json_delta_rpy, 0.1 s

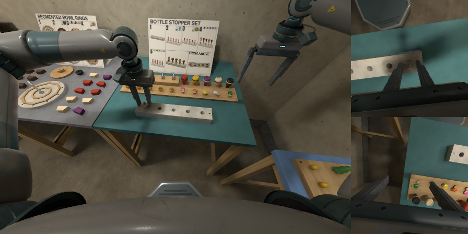R 567 -356 148, 0 1 -100, 13 99 1, 128. L 514 146 61, 0 0 -100, 13 99 0, 40. Base. Camera 129 -1 470, 59 0 -80, 0 -100 0

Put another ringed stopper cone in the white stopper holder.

{"left": {"position": {"x": 9.2, "y": 1.8, "z": 12.8}}}
